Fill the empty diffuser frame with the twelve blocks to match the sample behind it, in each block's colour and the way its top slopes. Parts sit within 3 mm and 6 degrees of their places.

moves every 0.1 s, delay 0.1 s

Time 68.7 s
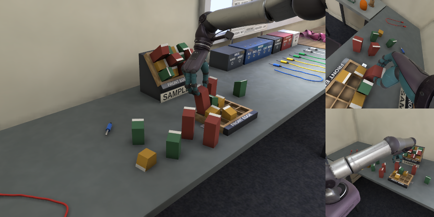C528 R535597467520598495428512432033t515523624i524571625m506571625r490543556l478542551e597518426

R497500497503500504500
R501500492505499508500
R507500492504499511500
R510500496501500512500
R511501500498500513500
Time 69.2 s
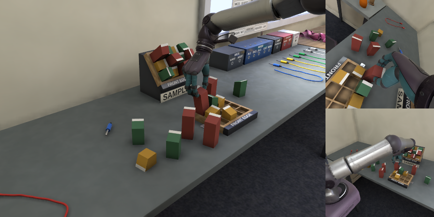C528 R536597465511599499427507432033t515523624i524571625m506571625r490543556l478542551e605513427

R511502502497500513500
R510503501497500509500
R508503500498500504500
R505505500499500500500
R503506500
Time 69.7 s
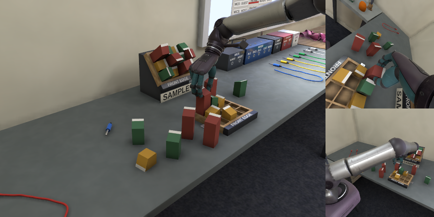C528 R539599466500600496427497432033t515523624i524571625m506571625r490543556l478542551e611515429

R502506499
hold
hold
hold
hold
Rt501508499i499496499m500497499
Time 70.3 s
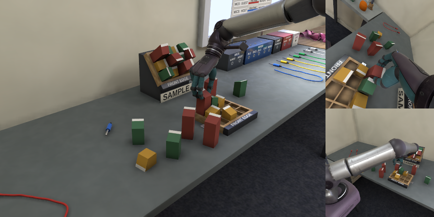C528 R539600466501600496427498432033t515523624i524571625m506571625r490543556l478542551e611516429

Rt500501500i500500501m500500501
Rt500498500i500502500m500502500
R500498499t500496500i500504500m500504500
R499490497500504499500t500490500i500511499m500511499r500499502l500499501
R497481495501508499500t500486500i500513500m500513500r500500504l501498505
R492472487502513498500t500490500r500499504l500499504
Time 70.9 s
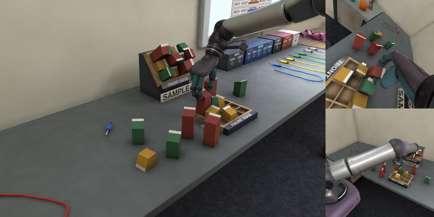C528 R539599466501600496426498433049t515515624i524579625m506579625r490543557l478541551e612514429

R485470478504516497500r500498506l501498504
R476474466505519495500r500498505l500499504
R470482459506521493500r500500503l500499504
R467490454506522491500r500500502
R465496453506522490500t500501500r500500502
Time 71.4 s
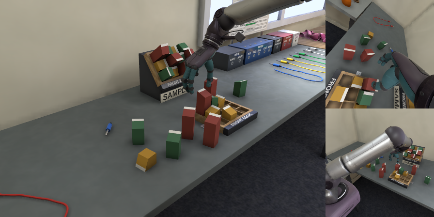C528 R531589455508600501412507454063t515507624i524585626m506586626r490541564l478539558e611494421

R465500453506522490500l501500501
R464502453505523491500
R464502452504523492500
R465502451504523493500
R467501453507522493500
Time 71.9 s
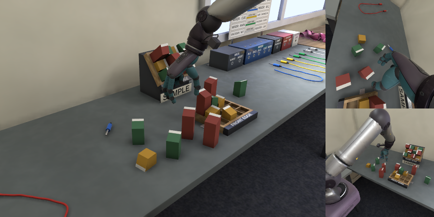C528 R515590434523597503403524489063t515508624i524586626m506586626r490541566l479539559e593480407

R469501456511520493500
R472501460515518493500
R474501463518516494500
R476501466521514494500
R478501468522512494500
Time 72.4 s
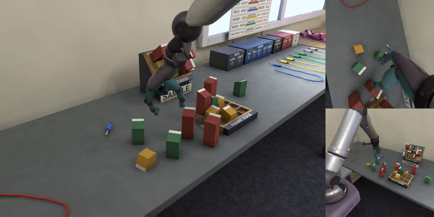C528 R504591418535593514407532519063t515508624i524586626m506586626r490541566l479539559e570473379

R479502469523511495500
R480503471524510495500
R481505472524508496500
R481507472525507496500
R482511472525507497500
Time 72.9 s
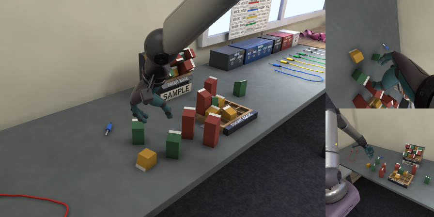C528 R496592407543583535413529540063t515508624i524586626m506586626r490541566l479539559e552481343

R482514473526506497500
R482520474526506498500e479561436
R483524475525506499500e483566445
R487529479522506501500
R491530484518506503500
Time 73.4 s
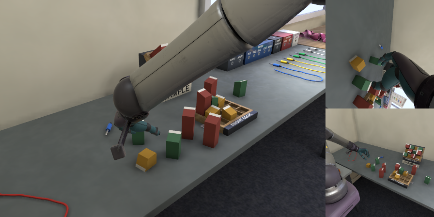C528 R488599397550565557418514556063t515508624i524586626m506586626r490541566l479539559e544505317

R496528490513505503500
R499522495509504503500
R501515498506503502500
R501509500503502502500
hold
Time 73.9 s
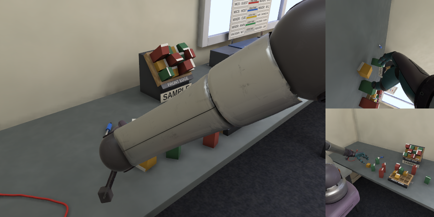C528 R486609394552557564422501562063t515508624i524586626m506586626r490541566l479539559e542520311

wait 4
R502499500
R502499501
hold
hold
R504505503
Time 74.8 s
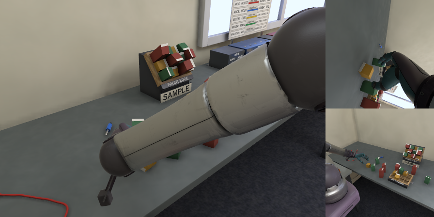C528 R486609394551558564422500563063t515508624i524586626m506586626r490541566l479539559e542521311

R507511506
R509518509
R509521510
R509521510
R508518508
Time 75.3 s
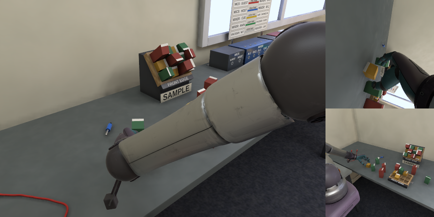C528 R489616397552557564422500563063t515508624i524586626m506586626r490541566l479539559e541525312

R507513506
R504508504
R503504502
hold
hold
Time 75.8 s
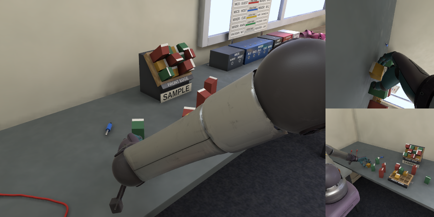C528 R490620399552558564422500563063t515508624i524586626m506586626r490541566l479539559e541528313

hold
Rt500507500i500494500m500494500
R501499500t500513500i500488500m500488500
Rt500512500m500488500
Rt500511500i500489500m500488500
Rt500502500i500498500m500498500
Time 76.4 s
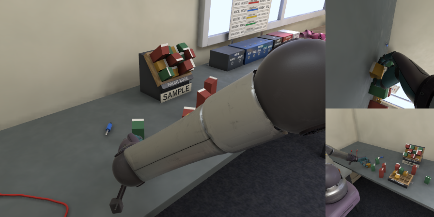C528 R490620399551558564422500563037t515521624i524573626m506573626r490541566l479539559e541528313

Rt501510498i499494499m500495498r500500498l500501498
Rt502521494i499490497m499491496r500500497l500500497
Rt502526492i499486496m499487495
R501497500r500500497l501500497
R501488500t502525493i498485497m500486496r500500497
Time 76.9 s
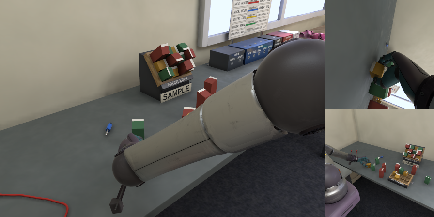C528 R490620399552558564422500563032t515524624i524571625m506571625r490541563l479539556e541528313

R501479500500500501500l501501498
R500475500499502505500t502526492r499500497l500500498
R500478500498504510500t502525493i499487497m499488496l500500498
R500485501495505515500t501522494i499488497m499489497r500501497l500500498
R500491501492505518500t501520495i499489497m500490497l500501498
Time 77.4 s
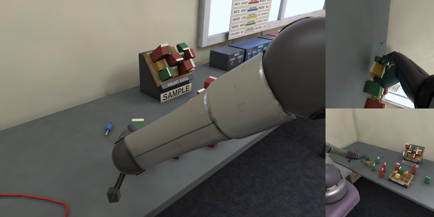C528 R490613399548563561424495565032t515523624i524571626m506571625r490541559l479540553e542521311

R501494501489505520500t501519495i499490497m500491497r500501498
R501495501487505521500t501518496r499501498l500501499
R501496501486505521500t501517496i499491498l500501499
R501496502485505521500t501519495r500501499
R502497502485505521500t502520495i499490498
